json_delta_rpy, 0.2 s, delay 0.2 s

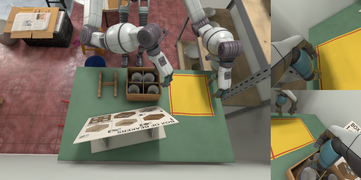R 753 159 159, 0 3 -100, 82 57 2, 50, tips 21 23 153, 29 93 154, 6 93 154. L 779 485 77, 0 1 -100, -97 -24 0, 50, tips 21 -23 153, 30 -94 155, 5 -94 155. Base. Camera 1120 0 835, -39 3 -92, -2 100 4

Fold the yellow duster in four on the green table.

{"right": {"position": {"x": 7.4, "y": 37.9, "z": -18.0}, "rotation": {"roll": -0.5, "pitch": 0.0, "yaw": -7.8}}, "left": {"grip": 0.43}}
